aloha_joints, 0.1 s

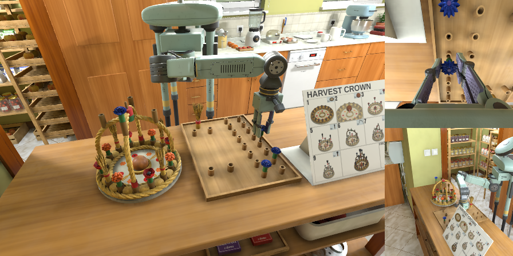R joints 7 108 -86 97 -72 92 72, 594 356 88, 0 0 -100, 34 -94 0, 31. Torso joints 618. Base. Camera 1268 187 522, -83 -12 -54, -12 99 -4
[0.114, 1.882, -1.494, 1.693, -1.251, 1.605, 1.249, 0.26, 0.618, 0.000, 0.000, 0.000]

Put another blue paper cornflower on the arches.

[0.112, 1.906, -1.470, 1.670, -1.225, 1.632, 1.239, 0.24, 0.618, 0.000, 0.000, 0.000]
